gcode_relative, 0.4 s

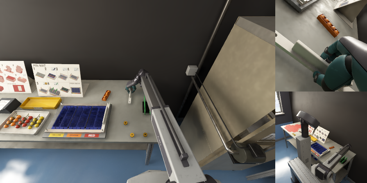R 797 254 40, 0 0 -100, 0 100 0, 16, tips 16 35 120, 23 66 122, 5 65 121, -7 29 66, -17 28 67. Base. Head 1 46. Camera 35 174 832, 70 2 -72, 3 -100 0

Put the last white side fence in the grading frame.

G91 G1 X-14.4 Y1.4 Z55.6 A0.0 B0.0 C0.0 S1.5
